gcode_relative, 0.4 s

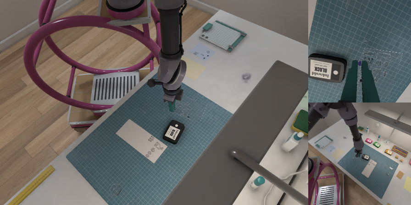R 387 -547 57, 0 0 -100, 43 90 0, 7. Camera 350 -1022 857, -4 54 -84, 100 -5 -8

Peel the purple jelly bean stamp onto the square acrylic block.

G91 G1 X-86.9 Y28.6 Z-1.4 A0.0 B0.0 C0.0 S5.4
